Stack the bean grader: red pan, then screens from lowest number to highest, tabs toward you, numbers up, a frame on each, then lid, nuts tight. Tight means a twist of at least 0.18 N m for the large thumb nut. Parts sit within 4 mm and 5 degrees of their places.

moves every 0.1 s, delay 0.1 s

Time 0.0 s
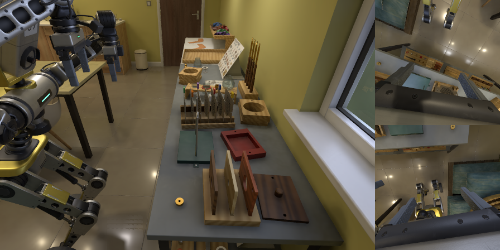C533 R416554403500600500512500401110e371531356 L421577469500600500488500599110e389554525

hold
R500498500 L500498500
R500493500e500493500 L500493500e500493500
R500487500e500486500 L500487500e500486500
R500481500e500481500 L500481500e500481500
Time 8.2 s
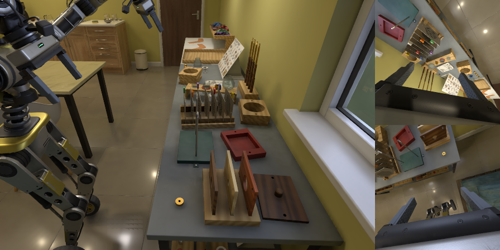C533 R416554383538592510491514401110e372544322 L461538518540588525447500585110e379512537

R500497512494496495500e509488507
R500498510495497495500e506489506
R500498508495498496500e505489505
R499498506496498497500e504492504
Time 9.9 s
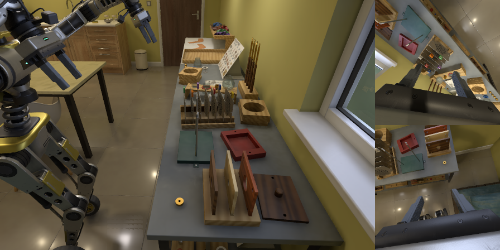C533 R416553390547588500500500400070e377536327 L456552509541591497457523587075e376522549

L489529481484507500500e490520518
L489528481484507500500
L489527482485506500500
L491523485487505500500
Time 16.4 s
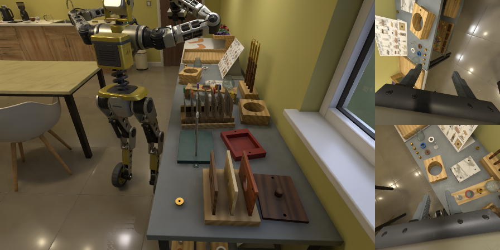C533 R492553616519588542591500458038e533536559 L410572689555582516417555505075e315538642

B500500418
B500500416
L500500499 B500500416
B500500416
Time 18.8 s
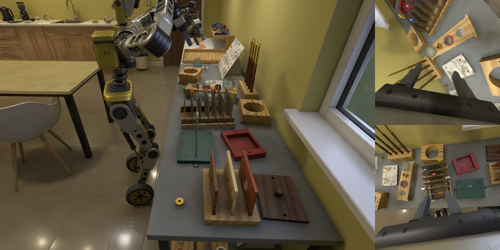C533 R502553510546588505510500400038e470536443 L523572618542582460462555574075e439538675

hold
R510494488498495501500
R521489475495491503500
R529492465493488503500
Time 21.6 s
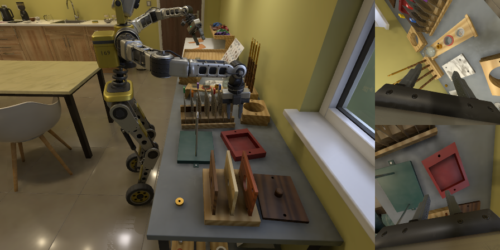C533 R549620448506600500600494496038e474557443 L524572618542582460462555574075e439538675

R498552499499485504500
R499545499499488503500e511514513
R500535500500492501500
R501519500500496500500
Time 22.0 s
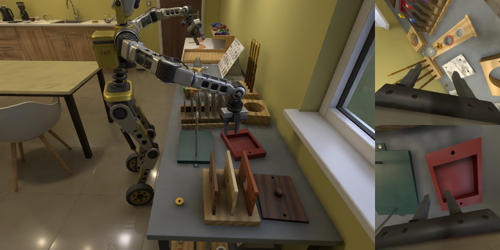C533 R549642447500600500599500516038e479564448 L524572618542582460462555574075e439538675

hold
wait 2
R500500500
hold
R499508501
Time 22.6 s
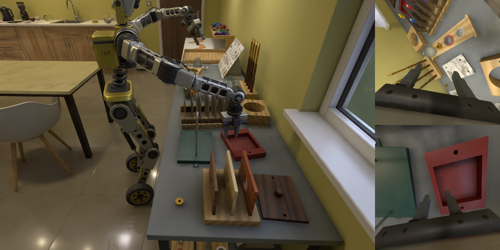C533 R549645447501600500598499518038e480566450 L524572618542582460462555574075e439538675

R497521501
R497527501500500501500
R499525500
R500519500
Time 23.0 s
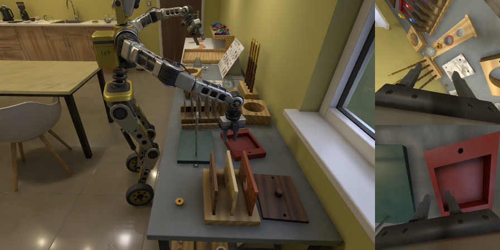C533 R548652448500600500598500518038e481570452 L524572618542582460462555574075e439538675

R500514499
R500508499
R500503501
R500501501
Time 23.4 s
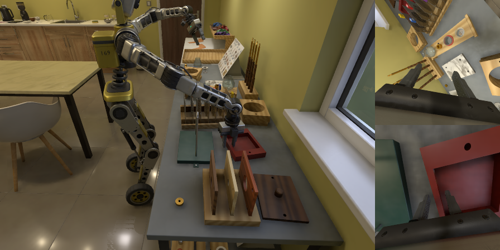C533 R548658447500600500598500518038e483574455 L524572618542582460462555574075e439538675

hold
R500500500500500500462
hold
hold
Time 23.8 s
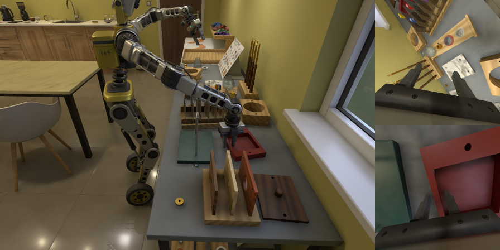C533 R548659448500600500598500518020e483574455 L524572618542582460462555574075e439538675

hold
hold
hold
R500485499
R500468499
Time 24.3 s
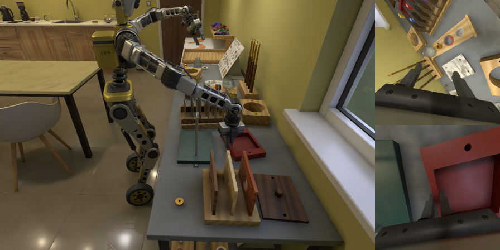C533 R548658448499600500598501518013e483574455 L524572618542582460462555574075e439538675

R501454500500500499500
R501447501e491474484
R501444500e490474486
R501444500e491478489
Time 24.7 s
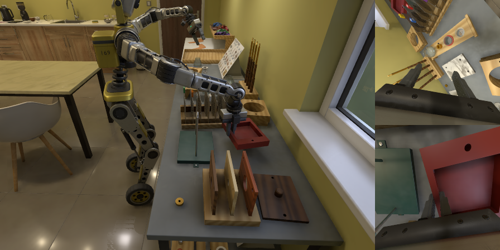C533 R548638448500600500598500518013e479565449 L524572618542582460462555574075e439538675

R500446500e494481492
R500446501
R500446500
R500446500
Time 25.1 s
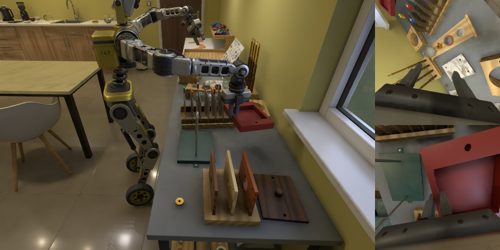C533 R548615448499600500598501518013e476556445 L524572618542582460462555574075e439538675

R501447500
R501448500
R501452500
R501458501
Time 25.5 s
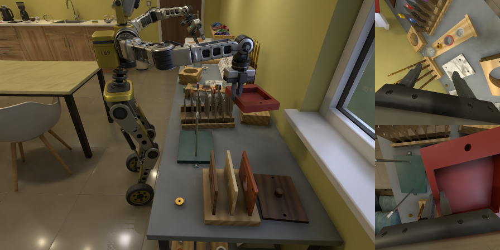C533 R548592447499600500598501518013e477550446 L524572618542582460462555574075e439538675

R501475501
hold
hold
hold
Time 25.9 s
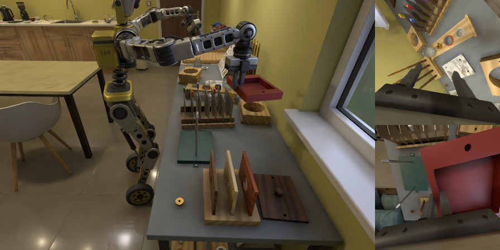C533 R548584448499600500598501518013e478546447 L524572618542582460462555574075e439538675

R500499500
B500500495
B500500487
B500500477
R500499499 B500500468
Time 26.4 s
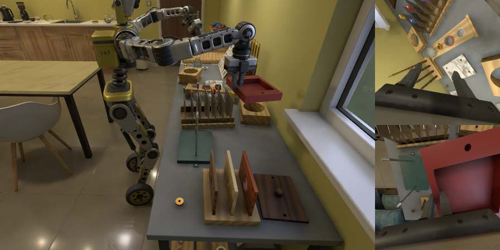C533 R546584445499600500599501517013e477547446 L525572616541582459463555575075e441538675

R499499499 L500500499 B500500460
R499499499 B500500452
B500500444
R500499499 B500500438
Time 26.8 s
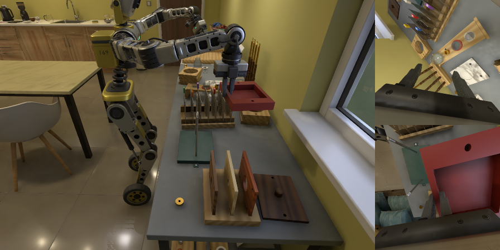C533 R532584429499600500600501505013e463547438 L531572601536582455472555579075e455538669

B500500432
R499499500500500499500 L500500499 B500500427
B500500423
B500500421
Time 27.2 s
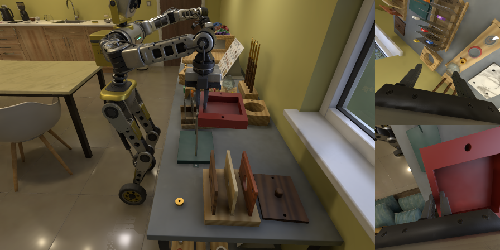C533 R504584406499600500599501484013e438547429 L538572574526582449489555583075e477538657

B500500419
R500498500 B500500419
B500500419
B500500421
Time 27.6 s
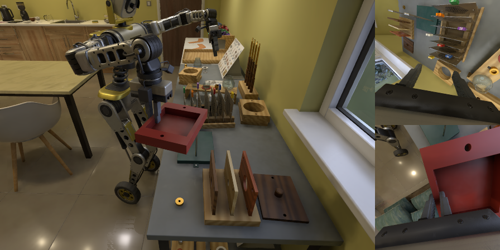C533 R465584386500600500592500461013e407547424 L539573541513582444509555583075e500538636

B500500424
B500500428
R501499500 L500499501 B500500432
B500500438
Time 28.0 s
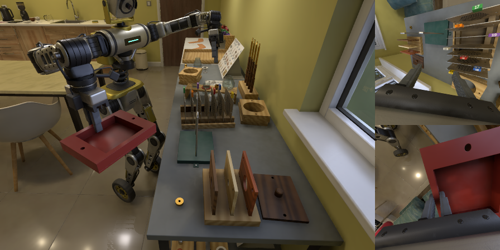C533 R425584376500600500581500441013e377547427 L532572510499582443528555578075e516538612

B500500445
B500500453
L501500501 B500500461
R502498500 B500500469
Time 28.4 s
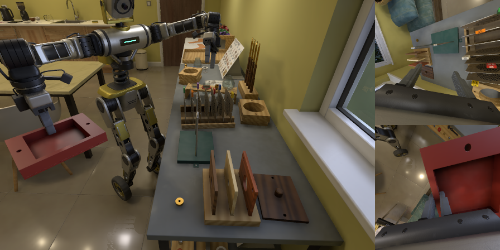C533 R394584375500600500569500428013e356547433 L523572489490582443541555573075e524538592

B500500478
B500500487
R502499500 L501500502
hold
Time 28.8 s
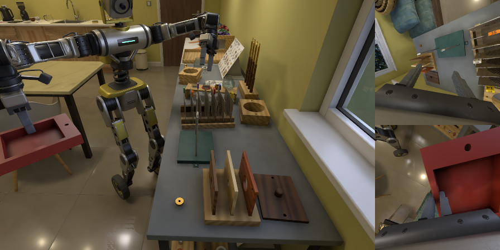C533 R382584376500600500564500423013e348547437 L518572481486582444546555569075e527538583

hold
hold
R499499500
hold
